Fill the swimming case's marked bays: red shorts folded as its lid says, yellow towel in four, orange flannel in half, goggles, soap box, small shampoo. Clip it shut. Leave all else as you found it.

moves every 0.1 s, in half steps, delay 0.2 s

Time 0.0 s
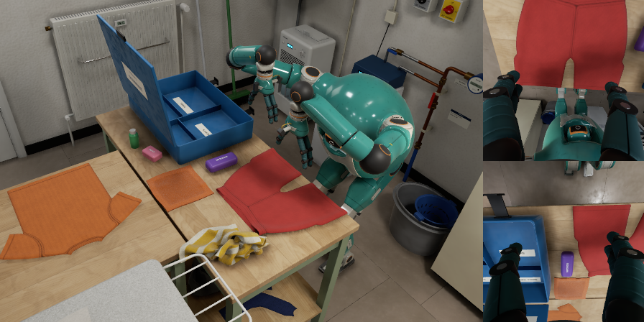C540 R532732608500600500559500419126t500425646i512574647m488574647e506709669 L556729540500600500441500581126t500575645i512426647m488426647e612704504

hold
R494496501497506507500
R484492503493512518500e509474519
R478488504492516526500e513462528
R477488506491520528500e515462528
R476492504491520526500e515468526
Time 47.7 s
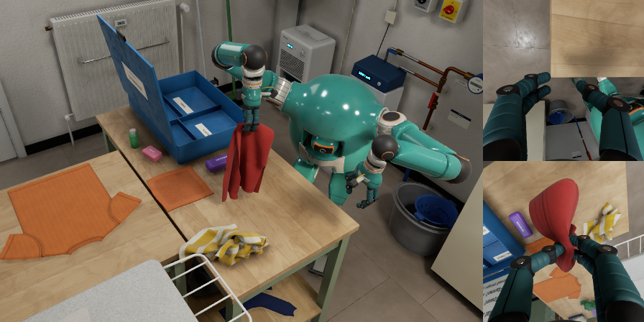C540 R516701535497600492516493402000t500494641i512510645m488510645e495674603 L605741500489598515442482579039t500528646i512472647m488472647e678714507

R495502495494538499500
R495500495492538501500
R495498497492538501500
R495498497494538501500e497508496
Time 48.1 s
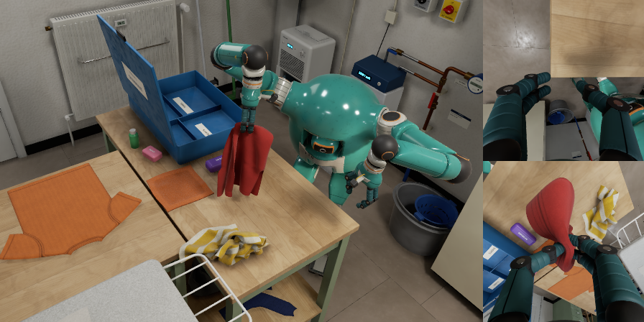C540 R515701534493599488488488401000t500494641i512510645m488510645e494674604 L605741500489598515442482579039t500528646i512472647m488472647e678714507

R495500495494538501500
R495502493494538501500
R495498495492538501500
R496498499494538501500
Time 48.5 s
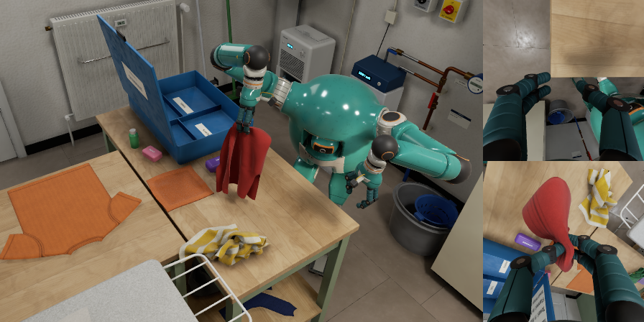C540 R514701533489598486461483409000t500494641i512510645m488510645e494675603 L605741500489598515442482579039t500528646i512472647m488472647e678714507

R496500499494538501500
R497502494494538501500
R497502492492538501500e501504492
R497500494492538501500
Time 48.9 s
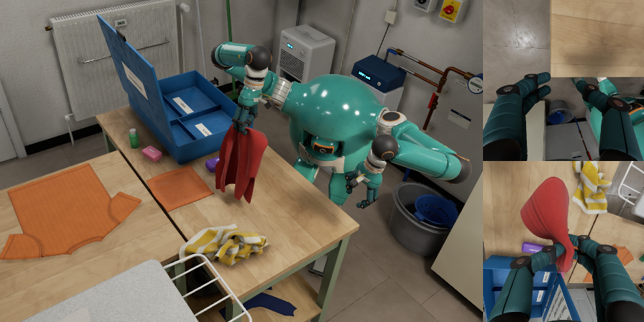C540 R513701532484598485437479425000t500494641i512510645m488510645e495674603 L605741500489598515442482579039t500528646i512472647m488472647e678714507

R495500495494534501500
R497498496496522501500
hold
hold
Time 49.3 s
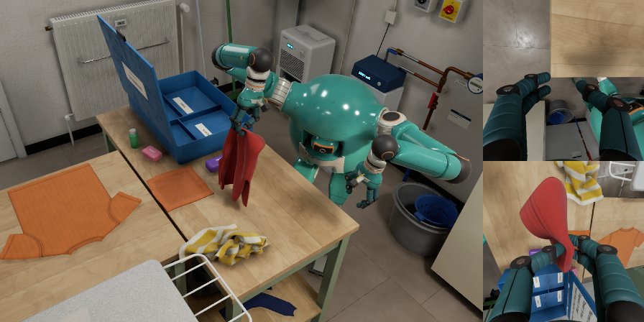C540 R512701531480597485422475443000t500495641i512510645m488510645e495674602 L605741500489598515442482579039t500528646i512472647m488472647e678714507

R500500502
hold
hold
hold
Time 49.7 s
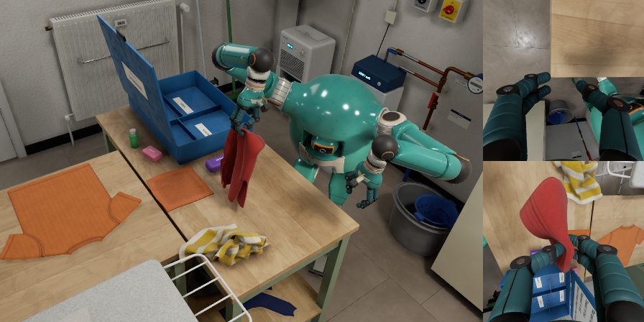C540 R512701531480597485422475443000t500495641i512510645m488510645e495674602 L605741500489598515442482579039t500528646i512472647m488472647e678714507

hold
hold
hold
hold
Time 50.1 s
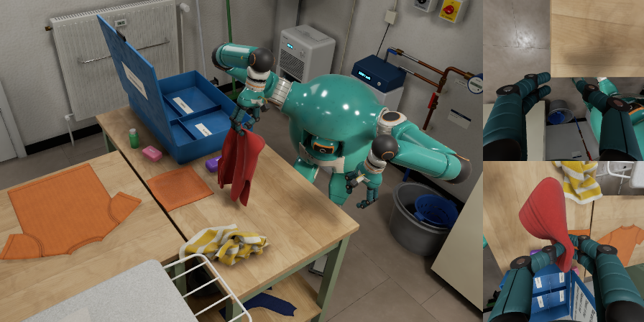C540 R512701531480597485422475443000t500495641i512510645m488510645e495674602 L605741500489598515442482579039t500528646i512472647m488472647e678714507

hold
hold
hold
hold
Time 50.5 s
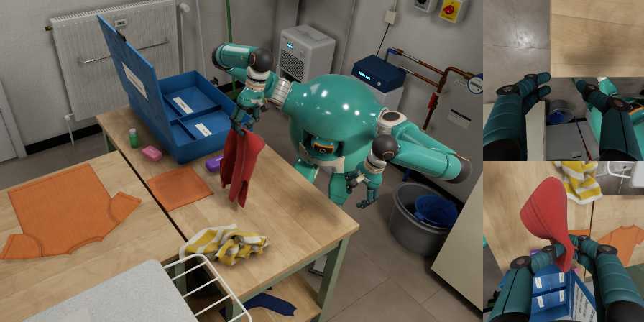C540 R512701531480597485422475443000t500495641i512510645m488510645e495674602 L605741500489598515442482579039t500528646i512472647m488472647e678714507

hold
hold
hold
hold
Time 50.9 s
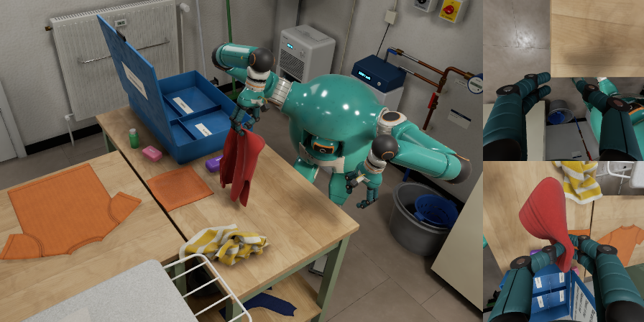C540 R512701531480597485422475443000t500495641i512510645m488510645e495674602 L605741500489598515442482579039t500528646i512472647m488472647e678714507

hold
hold
hold
hold
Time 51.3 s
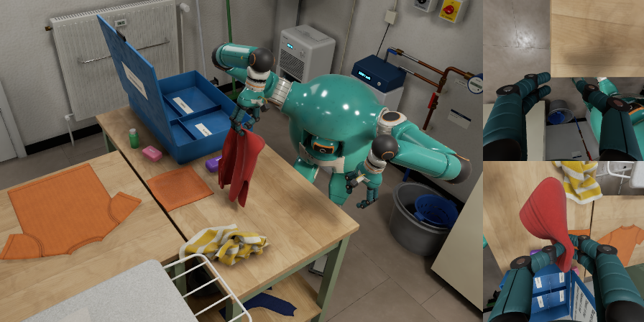C540 R512701531480597485422475443000t500494641i512510645m488510645e495674602 L605741500489598515442482579039t500528646i512472647m488472647e678714507

hold
hold
hold
hold
